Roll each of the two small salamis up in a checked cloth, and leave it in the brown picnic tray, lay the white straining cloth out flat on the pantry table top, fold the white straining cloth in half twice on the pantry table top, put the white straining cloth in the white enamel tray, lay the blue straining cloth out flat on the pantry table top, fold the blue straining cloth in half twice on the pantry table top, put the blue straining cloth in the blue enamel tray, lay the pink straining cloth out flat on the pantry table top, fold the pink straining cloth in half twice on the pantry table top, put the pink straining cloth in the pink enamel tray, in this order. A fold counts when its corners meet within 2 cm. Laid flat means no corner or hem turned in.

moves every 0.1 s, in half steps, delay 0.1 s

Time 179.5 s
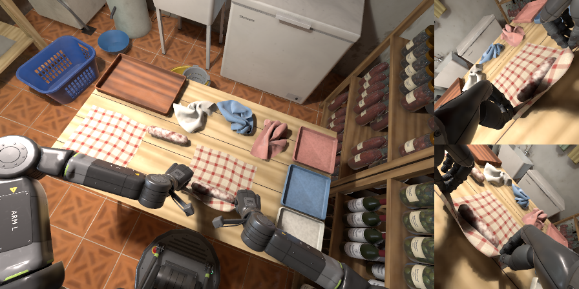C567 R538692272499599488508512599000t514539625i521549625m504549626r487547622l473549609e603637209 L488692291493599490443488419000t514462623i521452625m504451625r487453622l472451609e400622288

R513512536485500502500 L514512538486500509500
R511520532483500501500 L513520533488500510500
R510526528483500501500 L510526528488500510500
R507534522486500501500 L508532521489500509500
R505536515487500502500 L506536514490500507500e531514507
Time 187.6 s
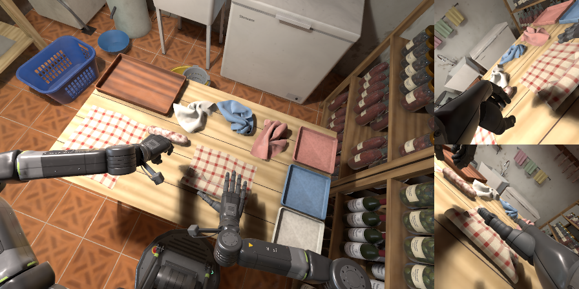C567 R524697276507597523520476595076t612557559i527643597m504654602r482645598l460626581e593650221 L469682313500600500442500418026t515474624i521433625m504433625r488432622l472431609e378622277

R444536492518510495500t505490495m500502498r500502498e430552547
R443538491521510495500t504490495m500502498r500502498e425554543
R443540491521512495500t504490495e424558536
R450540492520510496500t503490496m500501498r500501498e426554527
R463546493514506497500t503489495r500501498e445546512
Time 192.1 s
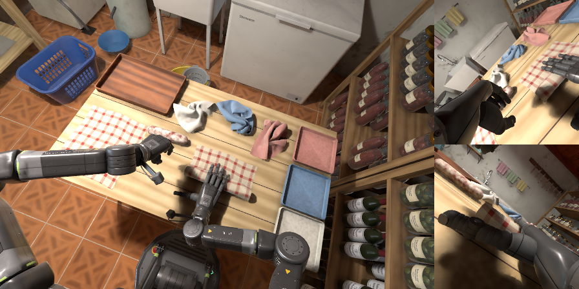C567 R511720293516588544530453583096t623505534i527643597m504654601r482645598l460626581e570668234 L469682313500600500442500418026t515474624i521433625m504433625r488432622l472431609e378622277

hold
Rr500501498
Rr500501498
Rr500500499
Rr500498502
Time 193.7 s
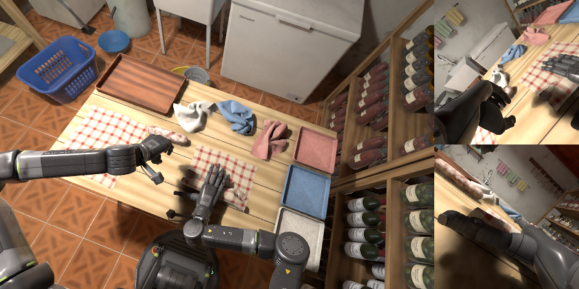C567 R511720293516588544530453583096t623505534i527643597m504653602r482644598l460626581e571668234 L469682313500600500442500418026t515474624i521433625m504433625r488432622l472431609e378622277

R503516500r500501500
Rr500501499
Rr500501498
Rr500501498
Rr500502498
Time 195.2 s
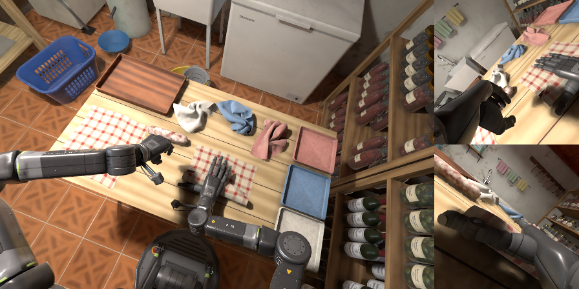C567 R515722303516588544530453583096t623505534i527643597m504653602r483645598l460626581e571666235 L469682313500600500442500418026t515474624i521433625m504433625r488432622l472431609e378622277

R514508529e496496504
R512510528t500499499r500502498e496496504
R512512522t500498499r500502498
R508512512t499497499
R506512505r500501498
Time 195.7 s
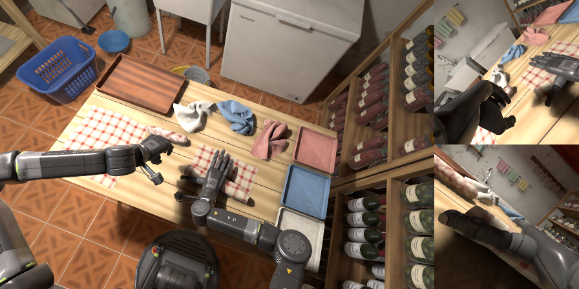C567 R517721310517589543530454583096t623507534i527643597m504653602r483644599l460626581e570664236 L469681313500600500442501418026t515474624i521433625m504433625r488432622l472431609e378622277

Rt499495499r500501498
Rt500498497
Rt500501499r500502498
Rt501502497r500502498
Rt500502496
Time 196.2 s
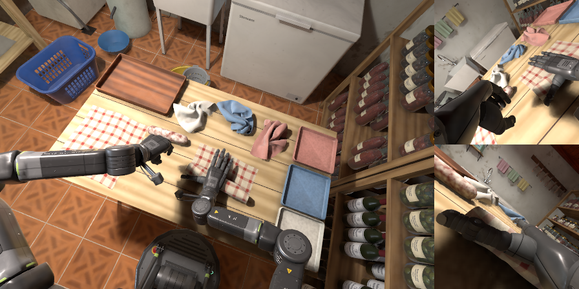C567 R517721310516589543530454583096t623504531i527643597m504653602r483643600l460626581e570664236 L469682313500600500442500418026t515474624i521433625m504433625r488432622l472431609e378622277

Rt500500499r499501498
Rt500498497r499501498
hold
Rr500502498
Rt499496500r500502498
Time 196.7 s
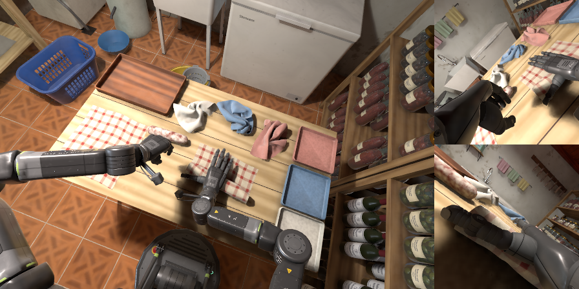C567 R517721310517589543530454584096t624510530i527643597m504653602r482643600l460626581e570664236 L469682313500600500442500418026t515474624i521433625m504433625r488432622l472431609e378622277

Rt499495501
Rt499495503r500501498
Rt499497504r500501498
R504506498t500499502
R504492498t500501499r500502498
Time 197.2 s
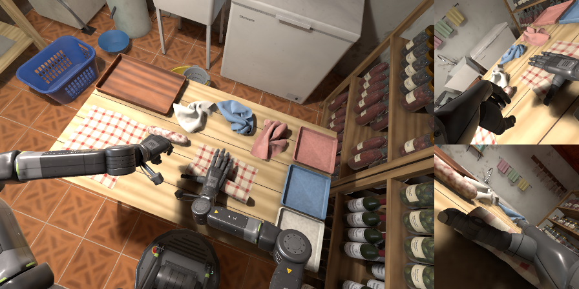C567 R517721310517589543530454584096t623505532i527643597m504653602r482643600l460626581e570664236 L469682313500600500442500418026t515474624i521433625m504433625r488432622l472431609e378622277

R503476494t500501499r500502498
R498462482t500501498
R492462465t500499500r500501498e511484500
R484476450r500501498e506494500
R481490438t500499501e501506496
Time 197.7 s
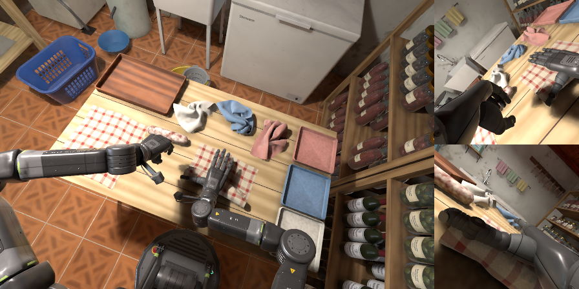C567 R517715307516588544530453583096t623506531i527643597m504653602r482645598l460626581e572662236 L469682313500600500442500418026t515474624i521433625m504433625r488432622l472431609e378622277

R480498433r500502498e500514494
R480496433r500502498e498514493
R482498434e494516495
R484500441r500501498e493516496
R485504454r500501498
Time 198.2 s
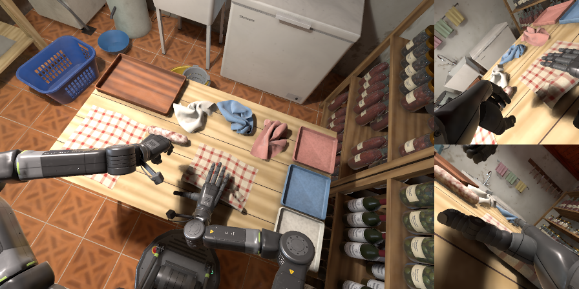C567 R511714291516588544530453583096t623505532i527643597m504653602r483645598l460626581e572664235 L469681313500600500442500418026t515474624i521433625m504433625r488432622l472431609e378622277

R490502472
R497500486r500502498
Rr500502498
hold
Rr500501498
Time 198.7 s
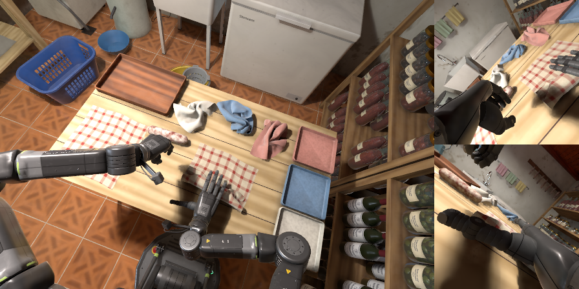C567 R509715285516588544530453583096t623505532i527643597m504653602r483644599l460626581e571667234 L469682313500600500442500418026t515474624i521433625m504433625r488432622l472431609e378622277

Rr500501498
R498500490500502500500
R493502478500504500500r500502498
R489502462500506500500r500502498
R487504455500508500500e477522501
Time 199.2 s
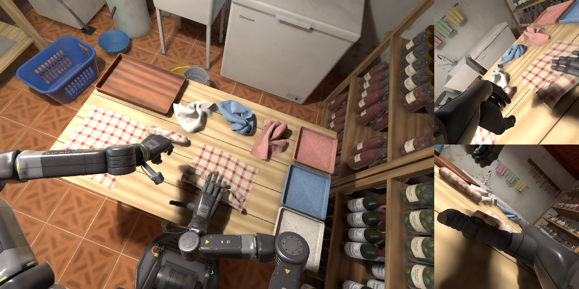C567 R509715283517588544531453583096t623505532i527643597m504653602r483643600l460626581e570668234 L469682313500600500442500418026t515474624i521433625m504433625r488432622l472431609e378622277

R489514462500508500500r499501498e477522501
R492526473500506500500r499501498e480522498
R498528485
R501522493r500502498
R503518497r499502498
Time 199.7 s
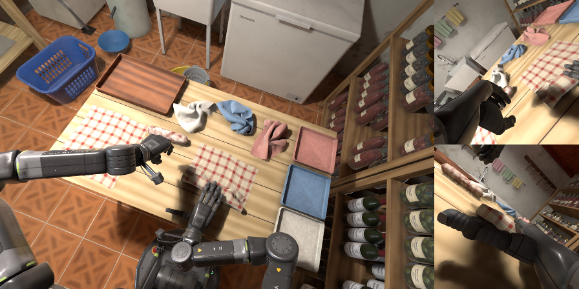C567 R506719275519588543536453581096t623505532i527644596m504653602r483646597l460626581e565674234 L469682313500600500442500418026t515474624i521433625m504433625r488432622l472431609e378622277

R501512499499500501500r499501498
Rr499501498
R503508497r499501498
Rr499501498
hold
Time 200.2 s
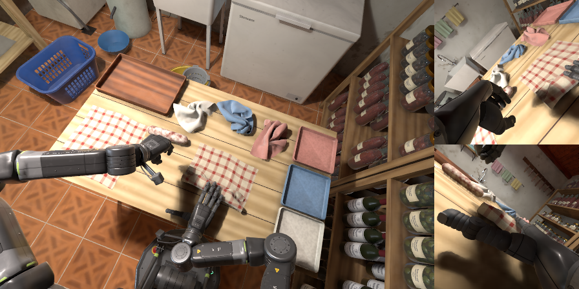C567 R506720275520587545535451580096t623505532i527647593m504654601r483649593l460626581e565675233 L469682313500600500442500418026t515474624i521433625m504433625r488432622l472431609e378622277

Ri500497504
R506506505r499501498
R511508515
R515508525
R518510530
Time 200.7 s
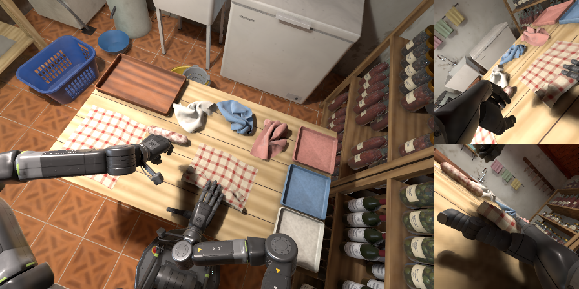C567 R507721278520587545535451580096t623505532i527647593m504655600r483650592l460626581e565674233 L469682313500600500442500418026t515474624i521433625m504433625r488432622l472431609e378622277

R521510536e513486501
R520510537r499501498e513484504
R521510539i500497504r500501499e513484501
R520508537e513488498
R520508537r500500501e511488500
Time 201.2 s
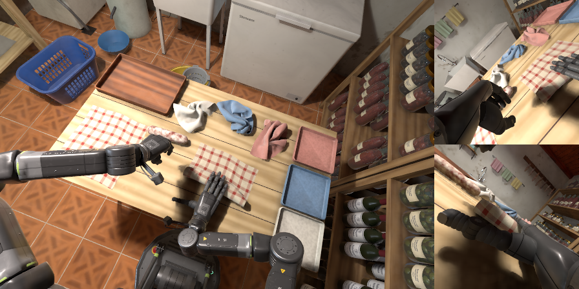C567 R511721287521587545535451580096t623505532i527646594m504653602r482650591l460627579e568671234 L469682313500600500442500418026t515474624i521433625m504433625r488432622l472431609e378622277

R520506537i501497504r500499501
R520506537r500498502l500498503
R521508539i502498503r500497504
R520508540i502499501r500497504
R521510539i502501498l500499502e504488504
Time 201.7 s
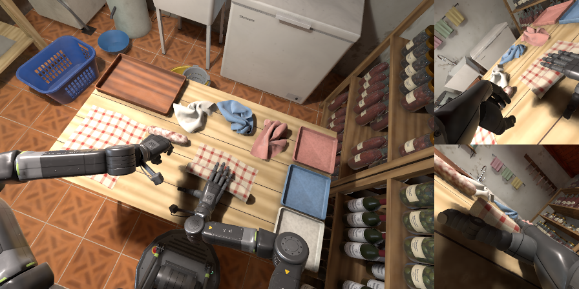C567 R516721297520587544535451580096t623505532i527645595m504653602r482648594l459627579e570668234 L469682313500600500442500418026t515474624i521433625m504433625r488432622l472431609e378622277

R521510539i501501498r500498503
R520510537i500501498
R520508537i498502498r500499501
R520506537i497502498r500501498
R520504537i497502498r500501498
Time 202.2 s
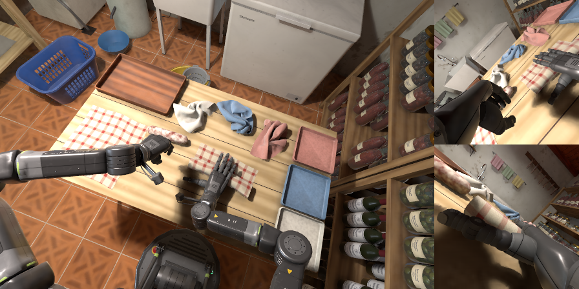C567 R521722307520588543535452580096t623505532i527645596m504653602r482645598l459627581e571665235 L469682313500600500442500418026t515474624i521433625m504433625r488432622l472431609e378622277

R519502539i500501498r501500500l500501499e496490507
R520504537i501501498r500499501e495490509
R520506537i502501498l500500499e496490507
R519506539i501501498l500499501
R519506539l500498503
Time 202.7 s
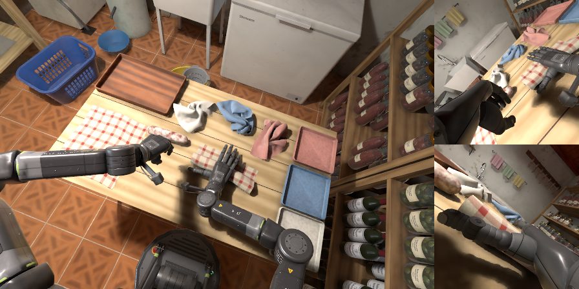C567 R525721317519588543536453581096t623505532i526644596m504653602r482645597l459626581e570663237 L469682313500600500442500418026t515474624i521433625m504433625r488432622l472431609e378622277

R515504531i501501498
R511502521i501502498l501497503
R506502511i500502498l501500500
Rl500500499
Ri500501498l500499501
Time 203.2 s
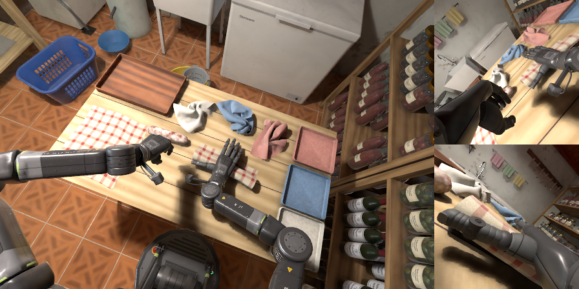C567 R528721323520588543535453581096t623505532i527644596m504653602r482645597l460624583e569662238 L469682313500600500442500418026t515474624i521433625m504433625r488432622l472431609e378622277

hold
hold
Ri500502498
Ri500502498
hold
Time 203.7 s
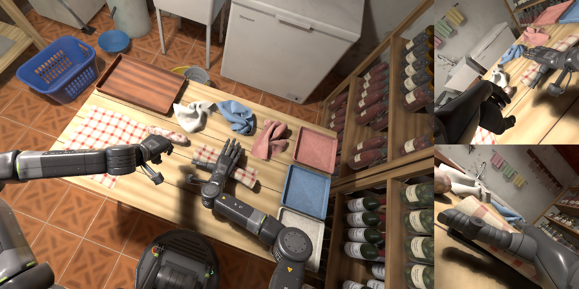C567 R528721323519588543535453581096t623505532i527644597m504653602r482645597l460623585e569662238 L469682313500600500442500418026t515474624i521433625m504433625r488432622l472431609e378622277

Ri500501498
hold
hold
Ri500502498
Ri500502498
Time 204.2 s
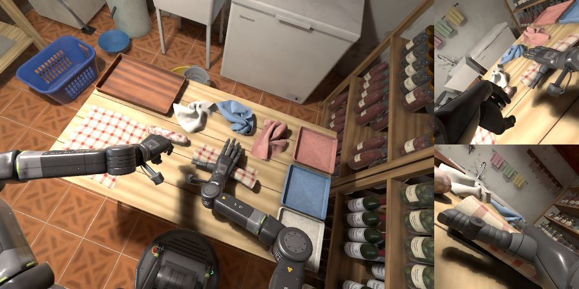C567 R528721323519588543535453581096t623505532i526643598m504653602r482645597l460623585e569662238 L469682313500600500442500418026t515474624i521433625m504433625r488432622l472431609e378622277

hold
Ri500501498
hold
hold
R495480490i501501498
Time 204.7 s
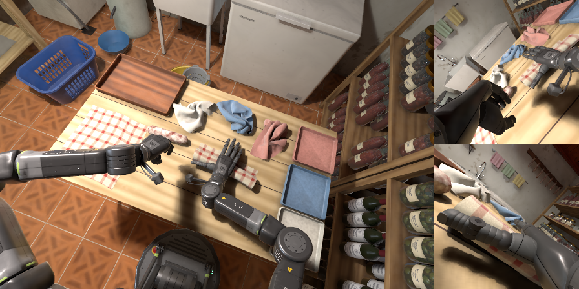C567 R528721323519588543535453581096t623505532i526643597m504653602r482645597l460623585e569662238 L469682313500600500442500418026t515474624i521433625m504433625r488432622l472431609e378622277

R489458476
R476456443i500502498e517484496
R462472408i500502498e512496492
R452492390e502514491
R452508396i500501498e493528493
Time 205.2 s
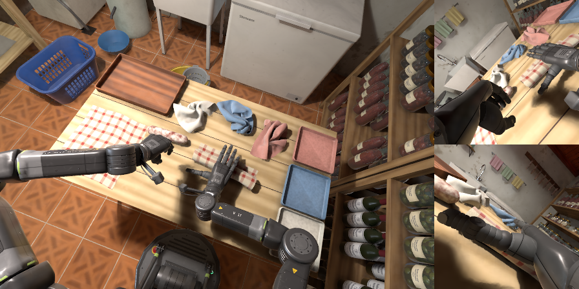C567 R521714310519588544536452580096t623505532i527644597m504653602r482645597l460623585e572660237 L469682313500600500442500418026t515474624i521433625m504433625r488432622l472431609e378622277

R467530426i500501498e487534493
R483544460e486532495
R494534483i500499501
hold
Ri500497503r500498502
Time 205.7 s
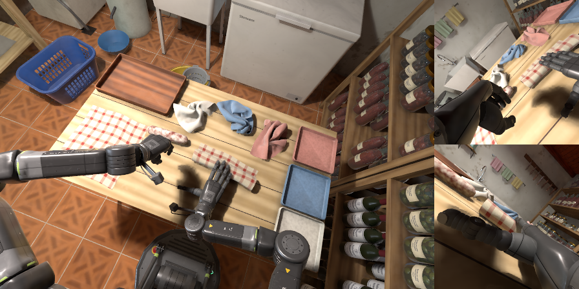C567 R515720297520587545536451580096t623505532i527647593m504655600r482647594l460623585e570666235 L469682313500600500442500418026t515474624i521433625m504433625r488432622l472431609e378622277

hold
Ri500498503
Ri500499502r500499502
hold
Ri500497504
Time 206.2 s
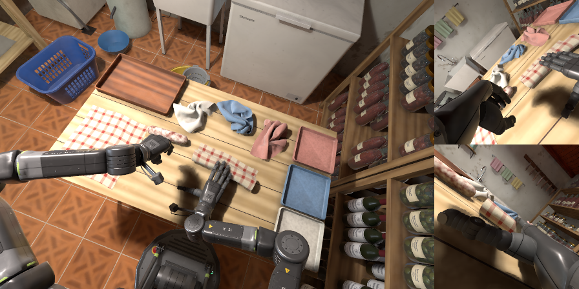C567 R515720297520587545535451580096t623505532i527647592m504655599r482648593l460623585e570667235 L469682313500600500442500418026t515474624i521433625m504433625r488432622l472431609e378622277

Rr501497504
hold
hold
hold
hold
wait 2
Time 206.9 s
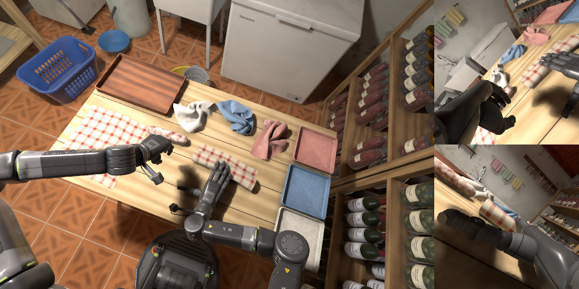C567 R515720297520587545535451580096t623505532i527647593m504655600r482648594l460623585e570667235 L469682313500600500442500418026t515474624i521433625m504433625r488432622l472431609e378622277

hold
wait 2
R506506505 L507500504t500501500i500499500m500498500r500499500l501499500
R511506515 L515500511504498498500t500506500i500493500m500493500r500493500l501493500
R517508526 L521500519506496497500t500512500i500488500m500488500r500488500l501489500
R518508533i500497504 L522502523506494497500t500516500i500484500m500484500r500486500l500484500
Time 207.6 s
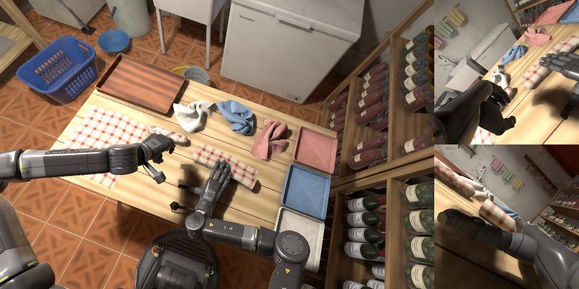C567 R516720299520587545535451580096t623505532i527647593m504655600r482648594l460623584e570666235 L471682315501600502443502418033t515477624i521429626m504429625r488428622l473427609e379622278

R521510536i500497504 L525502526506496497500t500518500i500483500m500482500r500484500l500486500
R520510537l500499502e503488503 L527502527507496495500t500518500i500482500m500482500r500482500l500487498
R520510537i500498502l500499502e502488504 L527502527507494495500t500518500i500483500m500482500r500482500l500488496
R520510537l500498503e499492504 L525504526507494495500l500489495
R521510536r500498502l500498502e500494503 L525502526507496495500r500494500
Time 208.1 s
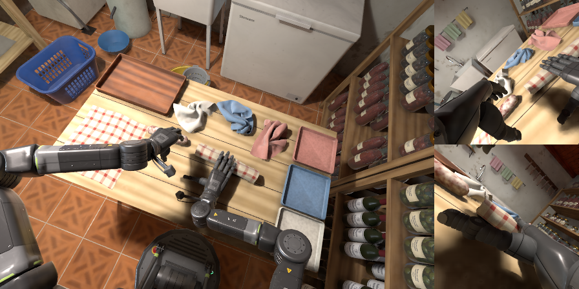C567 R521721309521587545535451580096t623505532i526646594m504654602r482647595l460627580e570664236 L477683322504600507447508416089t515505625i521400626m504401626r487401622l473404607e385623282

R520508535i500498503l500498502 L525502526507496495500
R520508535l500497504 L527502527507494495500
R518506536l500498503 L528502526507494495500
R520506537 L528500526508496497500
R520506537i501498502l500497503 L525502526507496498500
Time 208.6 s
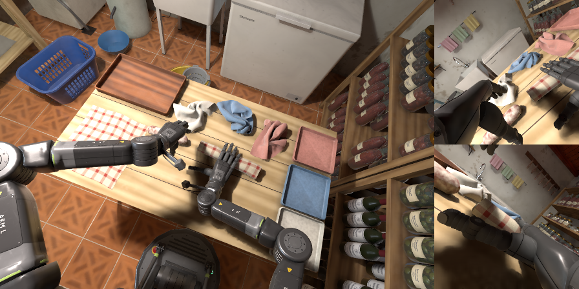C567 R525721319520587544535452580096t623505532i526646594m504653602r482645597l460626581e570663237 L484684329508599513451515414095t515508624i521399626m504398625r487398622l473401605e391625285

R520506537l500497503e493492507 L524500525507496498500e527502512
R520504535e492492509 L524500525507494495500e526502510
R518502536i500499502e492494509 L525500523507494495500
R518502536i500499501e490496507 L525502523507494495500l499497499
R520500537 L525502523508496497500
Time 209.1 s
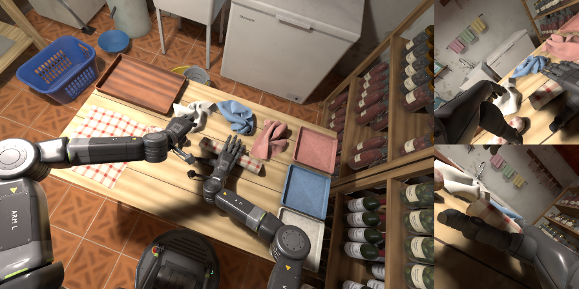C567 R530721328520588543535452580096t623505532i527644596m504653602r482645597l460623584e568661239 L489685336509598518455520413095t515508624i521399626m504398625r487398622l473401605e397627288

R520500535i500500499 L525500523508496497500
R515498528i500501500l501499501 L521500519506496497500
R512498517i500500501 L515500511
Ri500499501l501499501 L507500504
R504502501i500501499l500499501 L503498500
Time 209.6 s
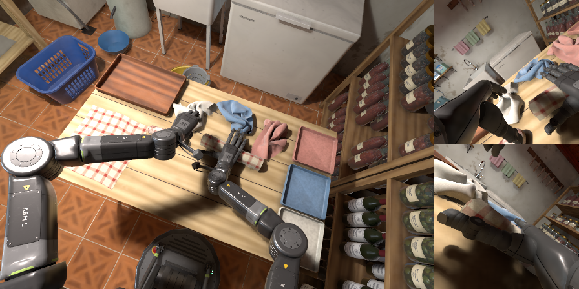C567 R533721336519588543536453581096t623505532i527644597m504653602r482645597l460622585e566660241 L495685342511597523459526413095t515508624i521399626m504398625r487398622l472399604e403629290

Ri500501498
R501502499i500499500l500499502
Ri500500499
Ri500500501
R503500497i500499502l500501499
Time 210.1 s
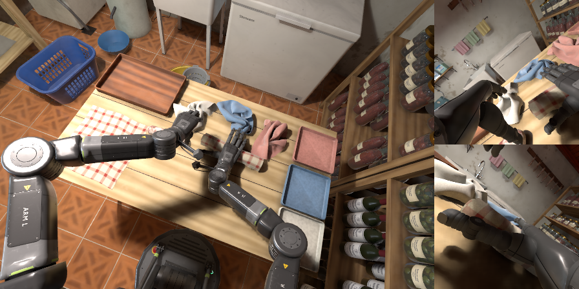C567 R534721336519588543536453581096t623505532i527644596m504653602r482645597l461621587e566660241 L495685342511597523458526413095t515508624i521399626m504398625r487398622l472399604e403629290

R507482490i500499502 L503498497
R514460485i500501499 L508500497
R523438478i500501498e542462490 L517502494
R530434470i500501498e550454484 L524502489
R546448456497496500500i500501498 L540502483
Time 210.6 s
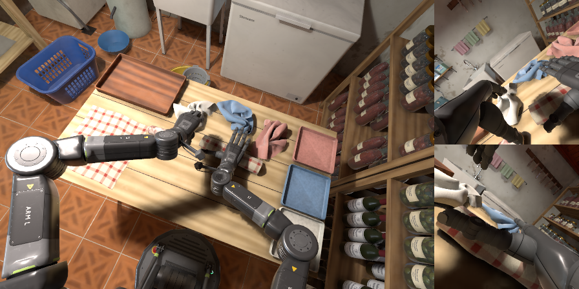C567 R537713333519588543536453580096t623505532i527644596m504653602r482645597l460622586e571657239 L497686342511597523458526413095t515508624i521399626m504398625r487398622l472399604e405629290

R559468445494492503500i500499501 L560504479e556504511
R567482436494492503500 L573506474e571504511
R568488435494492503500 L577506473e571506508
R568490435493492502500 L575506472e571510506
R567488436493490502500 L575504472e577510503
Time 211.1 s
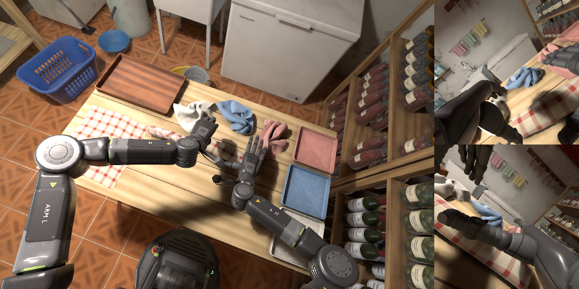C567 R552706319515590541531456584096t623505532i527643597m504653602r482645597l460622586e589648227 L513688336511597523458525413095t515508624i521399626m504398625r487398622l472399604e418631292

R564486437493490502500 L572504472e572506499
R564486437494492503500 L571506473
R563486435494492503500 L568510476
R561486434493492502500 L563516479
R555480428490490502500e535466415 L545532484
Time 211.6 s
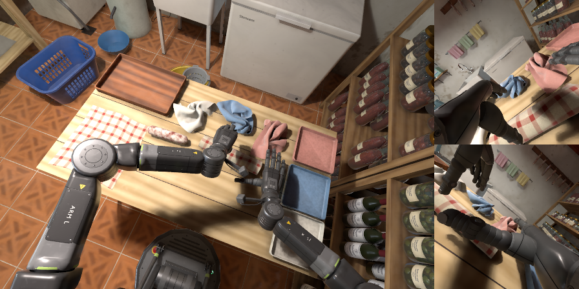C567 R568703302510592537525461589096t623505532i527643597m504653602r482645597l460622586e603642206 L532691330511597523458525413095t515508624i521399626m504398625r487398622l472399604e436633292

R546476423487490502500e529458415 L522552491
R539472422487490502500 L508566494
R535472426486490503500 L506566497501500499500e521536492
R530478441489492503500 L504552498
R520484461493496502500 L503532497
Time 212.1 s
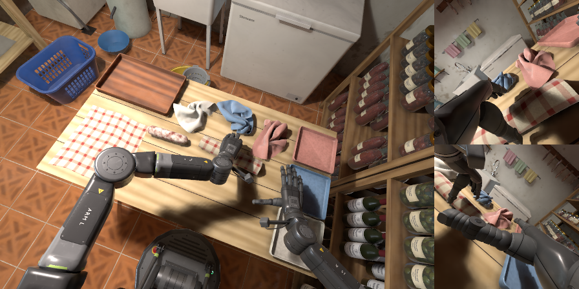C567 R580698283506596528518471594096t623505532i527643597m504653602r482645597l460622586e611634183 L537705328511597523459526413095t515508624i521399626m504398625r487398622l472399604e445642290

R508492480494498500500 L500516497
hold
hold
hold
R499498499
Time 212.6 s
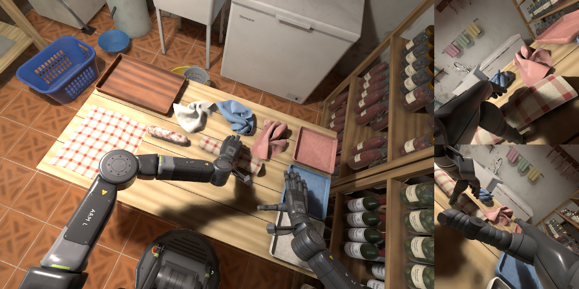C567 R582697279505597525516474595096t623505532i527643597m504653602r482645597l460622586e611632177 L538708328511597523459526413095t515508624i521399626m504398625r487398622l472399604e446644289

hold
L497498500
L496498502
R496498499
L496496499
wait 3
Lt500495500i500503500m500505500r500505500l500502501
Lt500489500i500508500m500511500r500510500l500506503
